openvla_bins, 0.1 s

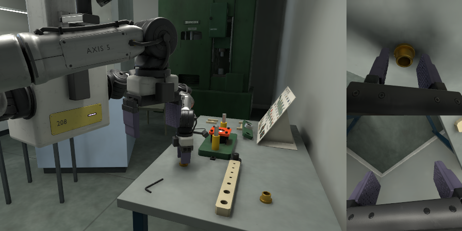R -41 20 506, -1 97 26, 75 -16 64, 94. L 44 178 1020, -2 96 26, 21 26 -94, 50. Base. Camera 1288, 1 -97 -26

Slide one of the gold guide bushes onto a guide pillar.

128 128 128 128 128 128 255 128 129 128 128 128 128 135 128 128 128
